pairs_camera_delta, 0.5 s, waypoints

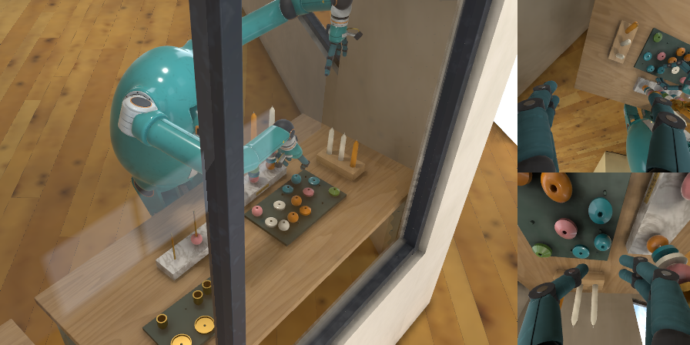R 128 -31 2009, 22 44 87, -85 -36 39, 44, tips 0 -31 146, 12 30 146, -12 30 147. L 269 -393 2000, -1 75 67, -44 60 -67, 126, tips 0 75 145, 12 -74 147, -12 -74 147. Base. Camera 1432, 1 -75 -67

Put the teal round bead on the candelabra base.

R: position x=+8 y=+24 z=+41 rotation rx=-0.1 ry=+0.4 rz=-0.1 grip=+1 thumb thumb_x=+0 thumb_y=+0 thumb_z=+0 index index_x=+0 index_y=+0 index_z=+0 middle middle_x=+0 middle_y=+0 middle_z=+0 | L: position x=+0 y=+0 z=+0 | base forward=+0 left=+0 turn_left=+0.0
